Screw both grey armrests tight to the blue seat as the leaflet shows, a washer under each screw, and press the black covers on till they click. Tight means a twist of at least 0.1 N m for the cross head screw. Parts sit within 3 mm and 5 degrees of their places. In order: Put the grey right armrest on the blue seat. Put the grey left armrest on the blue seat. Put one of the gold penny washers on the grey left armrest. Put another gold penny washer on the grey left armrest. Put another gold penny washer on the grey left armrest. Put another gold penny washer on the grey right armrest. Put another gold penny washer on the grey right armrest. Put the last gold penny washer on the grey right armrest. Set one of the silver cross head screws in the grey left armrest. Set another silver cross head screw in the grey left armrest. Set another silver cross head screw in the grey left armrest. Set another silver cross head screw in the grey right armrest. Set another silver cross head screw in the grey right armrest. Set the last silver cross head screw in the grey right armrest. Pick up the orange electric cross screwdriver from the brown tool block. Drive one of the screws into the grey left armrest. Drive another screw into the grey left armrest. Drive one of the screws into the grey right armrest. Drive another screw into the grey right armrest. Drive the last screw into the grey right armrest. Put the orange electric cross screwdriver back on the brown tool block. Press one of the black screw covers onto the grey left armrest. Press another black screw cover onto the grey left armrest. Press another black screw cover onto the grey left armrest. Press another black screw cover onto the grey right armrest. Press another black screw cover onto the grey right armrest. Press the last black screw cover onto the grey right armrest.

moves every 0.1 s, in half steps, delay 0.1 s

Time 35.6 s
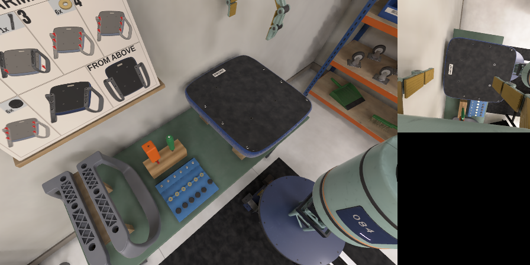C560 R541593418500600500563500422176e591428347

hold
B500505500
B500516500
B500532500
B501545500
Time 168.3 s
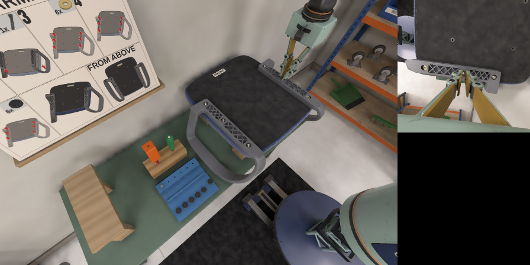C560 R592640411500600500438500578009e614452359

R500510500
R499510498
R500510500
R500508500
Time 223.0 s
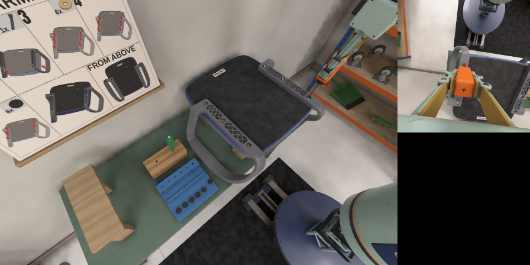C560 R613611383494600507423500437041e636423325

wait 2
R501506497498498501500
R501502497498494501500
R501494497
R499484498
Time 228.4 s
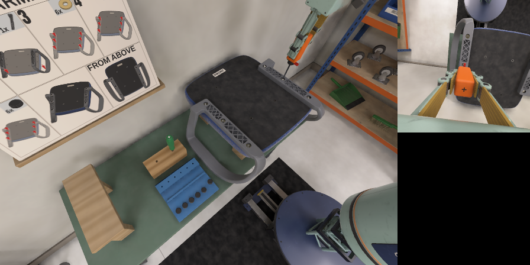C560 R591611410495600507422500438041e624433338

hold
hold
R501510497
hold
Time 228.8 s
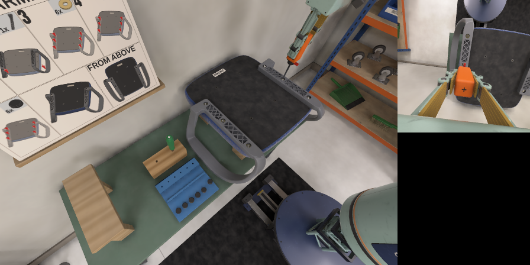C560 R591611410494600507422500438041e624433338

R499508498
hold
R499508498
hold
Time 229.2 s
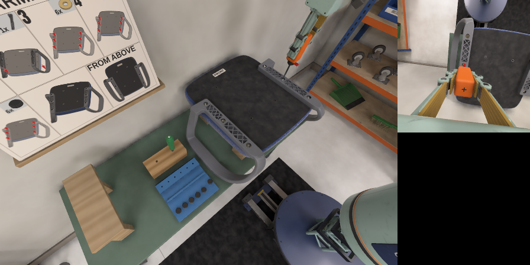C560 R591611410495600507422501438041e623433338

hold
R501510497
hold
hold
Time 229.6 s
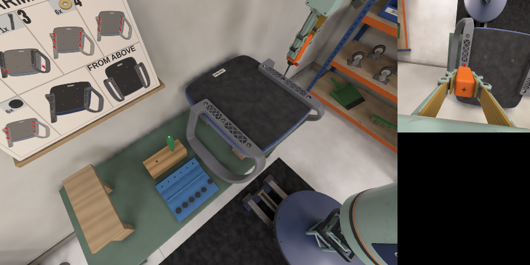C560 R591611410495600507422500438041e624433338

R500508500
hold
R499510498
hold
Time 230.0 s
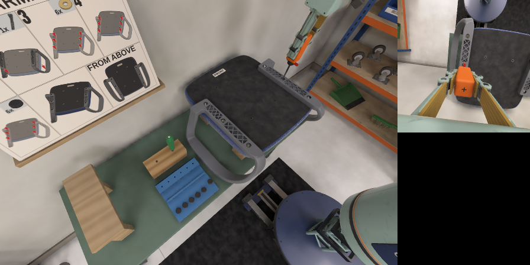C560 R591611410495600507422500438041e623433338

hold
hold
hold
hold
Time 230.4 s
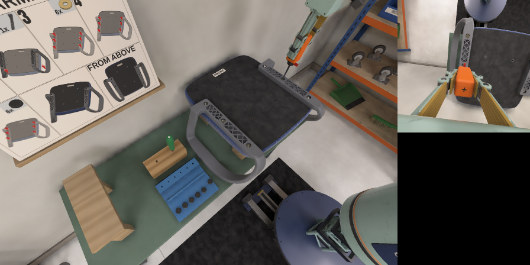C560 R591611410495600507422500438041e624433338

hold
hold
R501510497
hold
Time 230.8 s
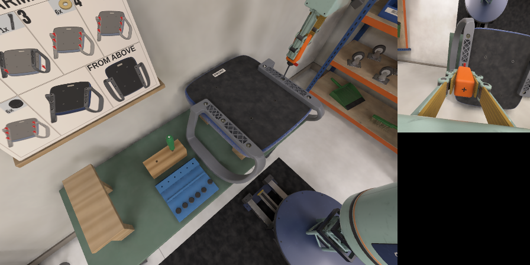C560 R591611410495600507423500436041e623433339

hold
hold
R501506497498500501500
R501502497498496501500
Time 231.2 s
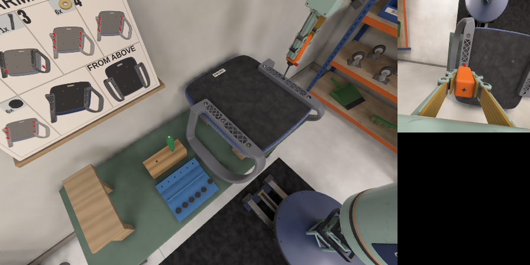C560 R591611410495600507423500436041e623433338

R501494497498496501500
R499482498
R499470498
R500468500
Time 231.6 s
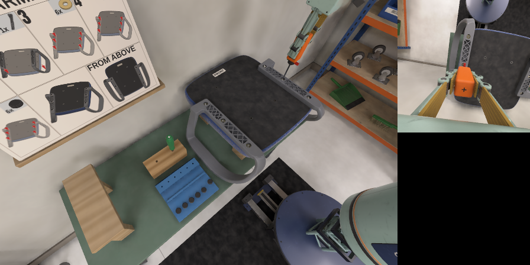C560 R591609410494600506424500435041e624433338

R503474501
R499482503
R486490518
R469498537500502500500
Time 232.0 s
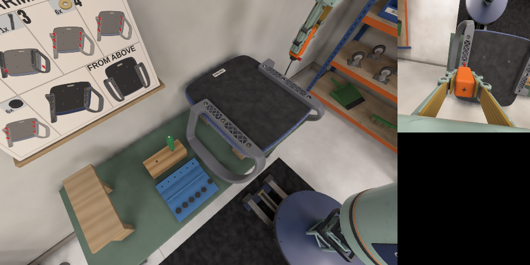C560 R591605410494600506424500435041e626430335

R454502558
R444502573500504500500
R442502573503504501500
R448506565505504502500
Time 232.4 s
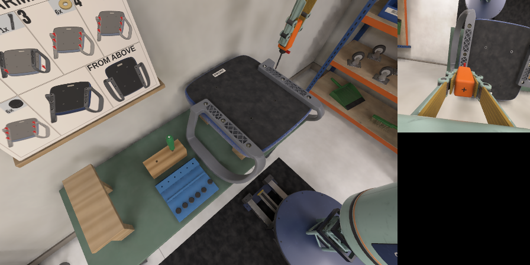C560 R581605423496600504423499437041e620436341

R463514544
R481522524
R494516511
hold
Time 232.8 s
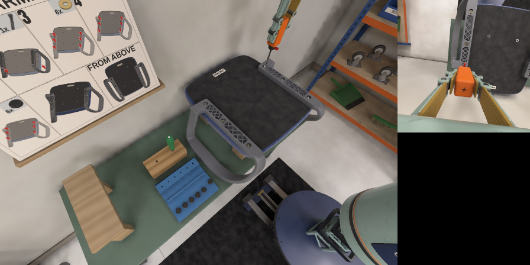C560 R574609431495600506422500438041e615443348

hold
R501498497
hold
hold
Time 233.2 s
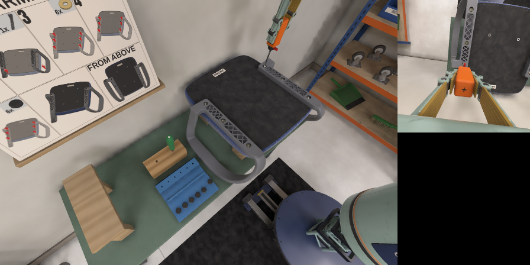C560 R574609431495600507422500438041e615443348

R500502500
R500508500498500501500
R500514500
R501514502
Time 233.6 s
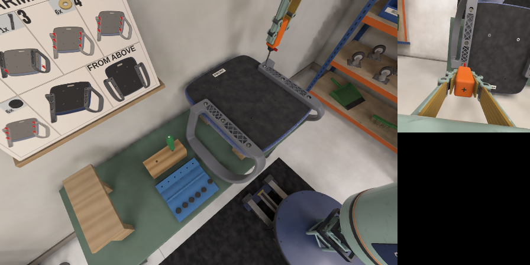C560 R574609431495600506422499438041e615443349

hold
R500510500
hold
R501508497
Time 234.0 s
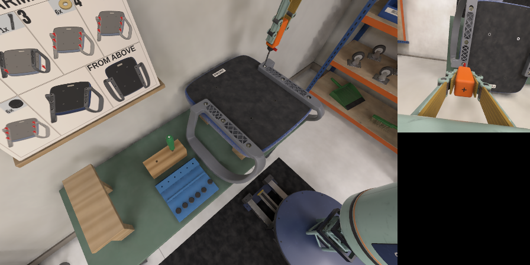C560 R574610432493599507422499438041e615443349

hold
R502510499
hold
R501508497
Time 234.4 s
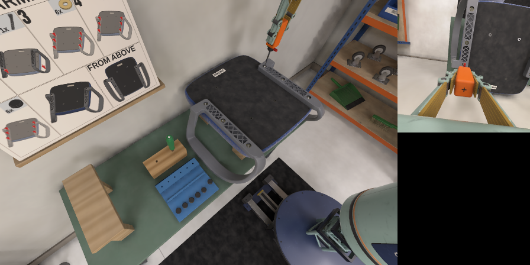C560 R574610432494600507422500437041e615444349

R499508498
hold
hold
R501508497
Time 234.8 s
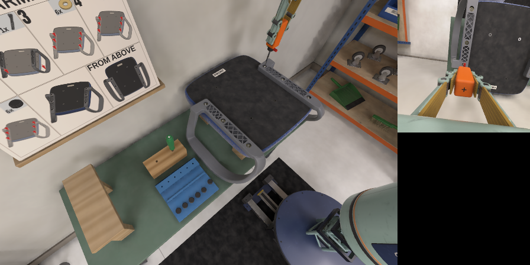C560 R574610432495600507422500437041e615444349

R501510497
hold
hold
hold
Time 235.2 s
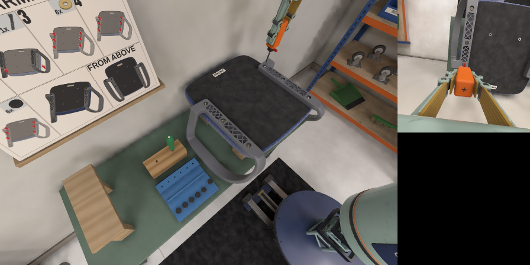C560 R574610432494600507422500437041e615444349

hold
hold
hold
R499508498
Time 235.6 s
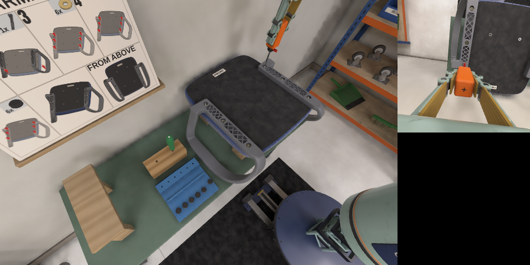C560 R574611432494600507422500437041e615444349

hold
R499508498
hold
R499510498
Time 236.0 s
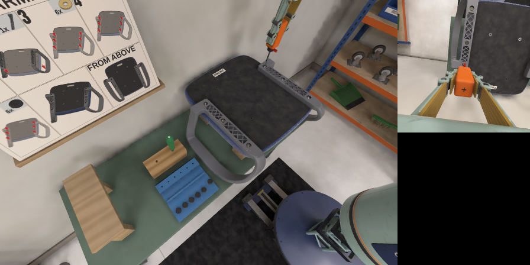C560 R574611432495600507422500437041e615444349

hold
R499508498
hold
hold
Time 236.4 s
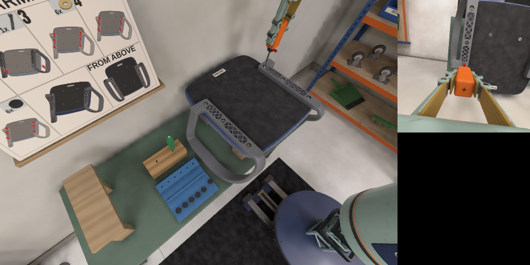C560 R574611432495600507422500437041e614444349

R501508497
hold
hold
R499508498
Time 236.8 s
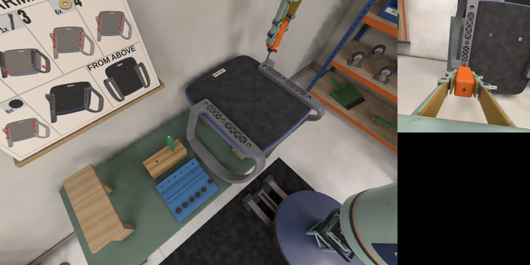C560 R574611432494600507422500437041e615444349

R499510498
hold
hold
R499508498
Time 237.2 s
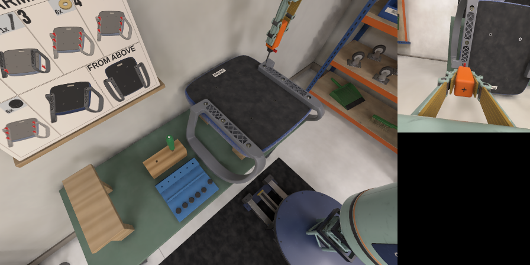C560 R574611432495600507422500437041e614444349

hold
hold
R501508497
hold
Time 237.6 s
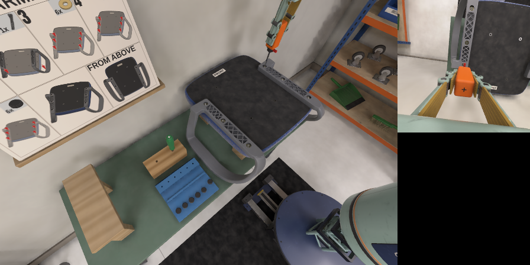C560 R574611432495600507422500437041e614444350

hold
R499508498
R499510498
hold
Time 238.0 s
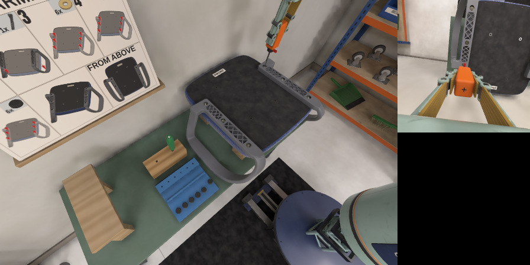C560 R574611432495600507422500437041e614444350

hold
R499508498
R501508497
hold
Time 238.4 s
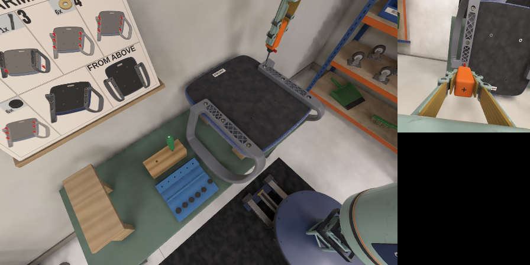C560 R574611432495600507423500436041e614445350

hold
hold
R501506497498500501500
R499502498498496501500
R501492497498496501500
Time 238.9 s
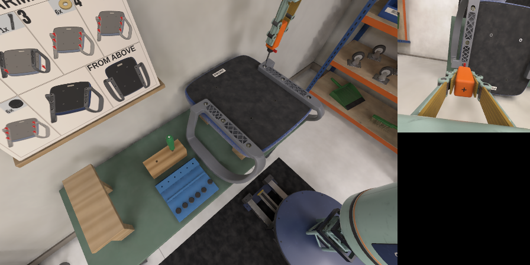C560 R574611432494600507423500436041e614444350

R501482497
R501470497
R500466500
R498474501
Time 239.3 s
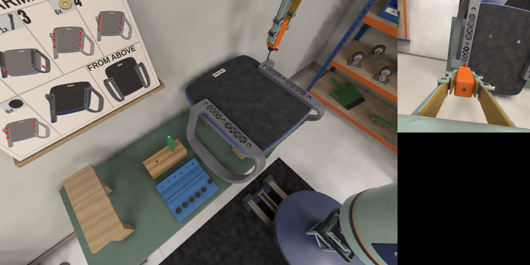C560 R574608431494600506424499435041e615443348

R496480500
R482490487
R465496470
R445498452
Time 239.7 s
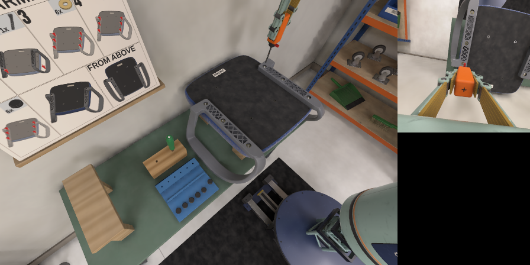C560 R573604430494600506424499435041e616441346

R430496439
R420496430
R415500430
R416500427498502501500
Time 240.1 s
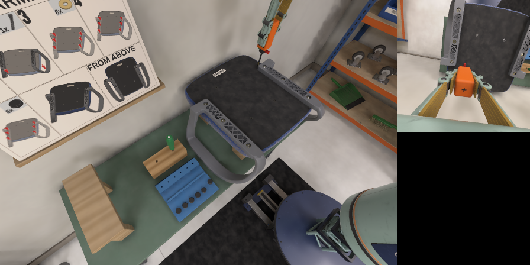C560 R559604418495600507424500435041e608439339

R416498427
R416498427
R417498429
R415498430
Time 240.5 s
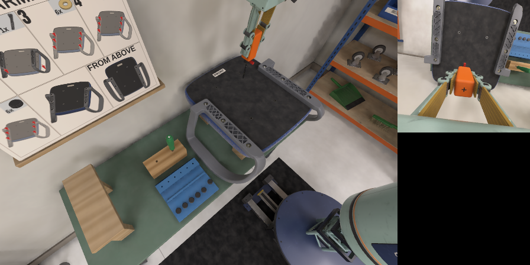C560 R541604403495600507424501436041e598438330

R415496430
R415498430
R417498429
R417498429497502503500
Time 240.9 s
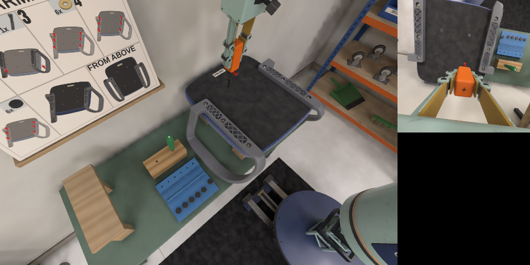C560 R523604388496600507424501436041e588438322

R417498429
R416498427
R416498427499500503500
R416498427
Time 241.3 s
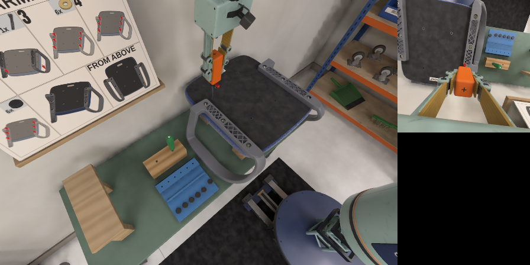C560 R505604372495600507423501436041e578440314

R417500429
R417498429
R417498429
R417498429
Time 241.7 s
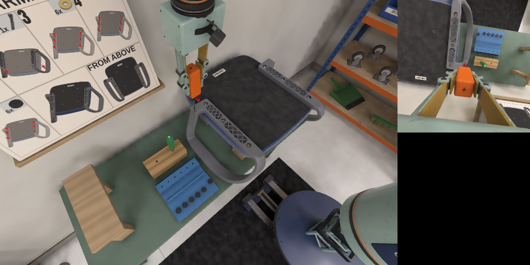C560 R488604357496600507423501437041e569443306

R415500430499502503500
R417500429
R417500429
R415502430
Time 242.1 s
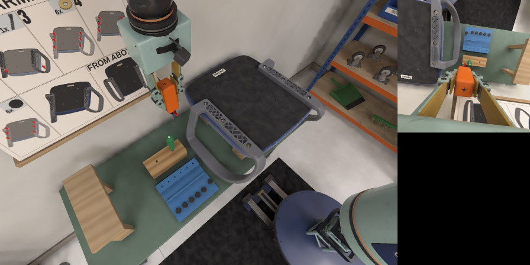C560 R470604342496600507422501437041e559447297

R419506433
R431528443
R442550456
R465578475
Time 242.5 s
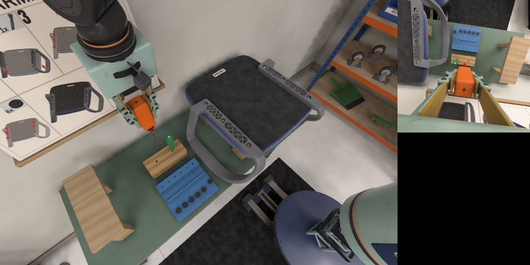C560 R453607327496600507422502437041e548455290

R482596492
R493608503
R498606505
R500598506
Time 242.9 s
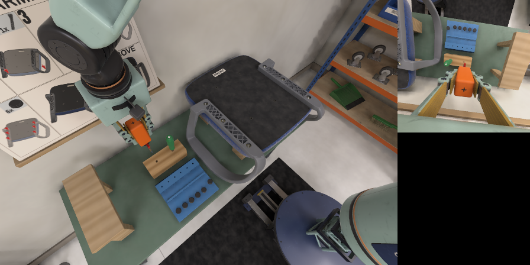C560 R448626324496600506422500437041e538466291

R500588506
R500566506
R502542506
R503518503
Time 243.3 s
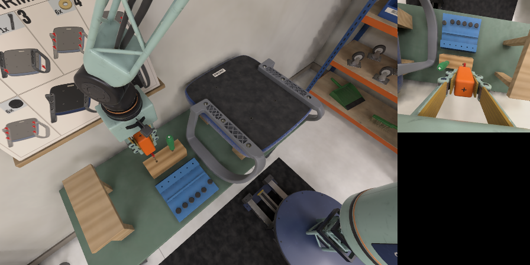C560 R447645325495600506422500437041e531477294

hold
R503500501500502500500
hold
R500498500
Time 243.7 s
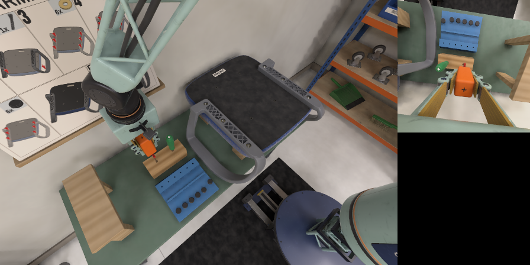C560 R447648325494600506422500438041e530478294

hold
R500500500
R500504500
R500508500
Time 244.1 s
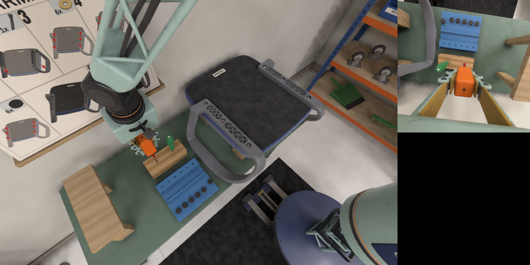C560 R447648325495600506422500438041e530478294

R498512501
R498520501
R499528498
R499536498
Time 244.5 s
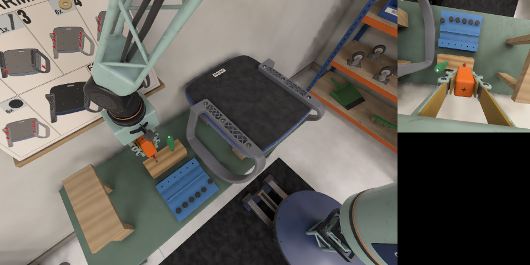C560 R447651325495600506422500438041e528481295

R500542500
R500544500
R500540500
R499532498
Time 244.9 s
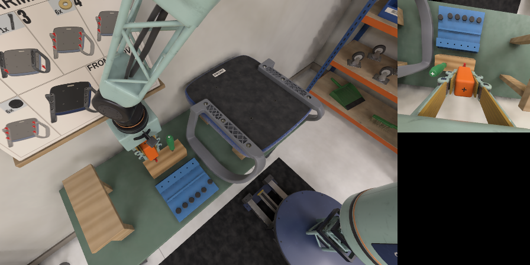C560 R447660325495600507422500438042e525486295

R501522497
R499508498
hold
hold
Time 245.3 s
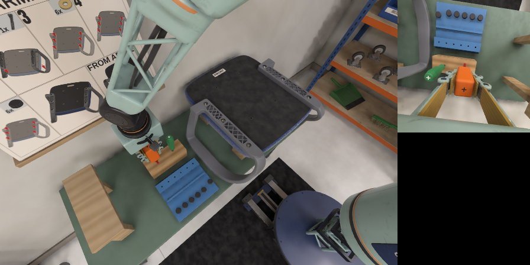C560 R448665325495600507422500438041e523490296

hold
R500498500500500500500
hold
hold
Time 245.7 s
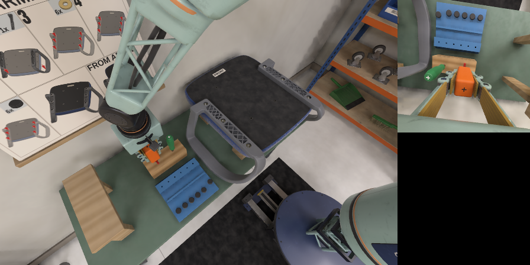C560 R447665325495600507422501438041e523490296

hold
R500500500500500500517
hold
hold
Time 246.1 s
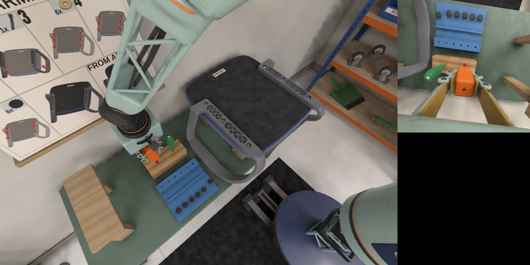C560 R447665325495600507422500438041e523490296

hold
hold
hold
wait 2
R513498482
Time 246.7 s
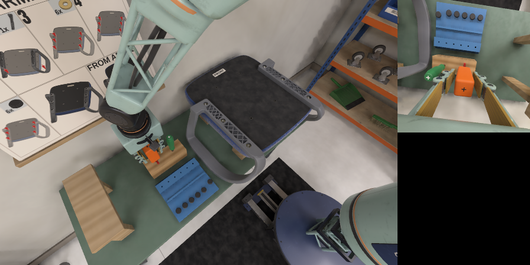C560 R447665325495600507422500438058e523490296

R528498461
R548498441501500502500
R561500436501500502478
R562504449497510499500
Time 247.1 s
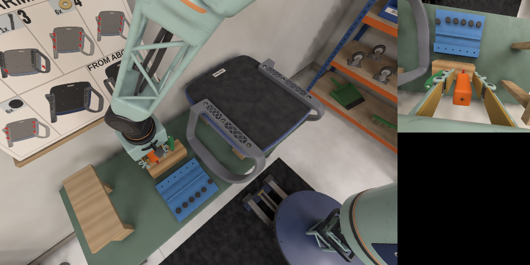C560 R453665318494600507422500438058e525485292

R550508468497522497500
R539512485495530498500
R533510492495536498500
R533510496497538497500
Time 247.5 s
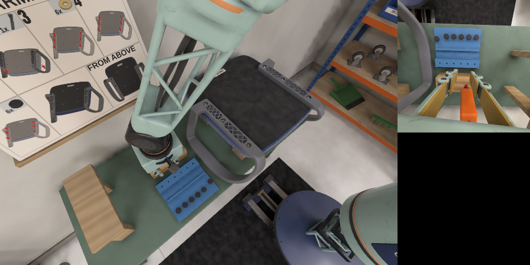C560 R464666310494600507414498449036e527480288

R536514495497538497500
R539516496497538499500
R540516498497538499500
R539518496497536499500
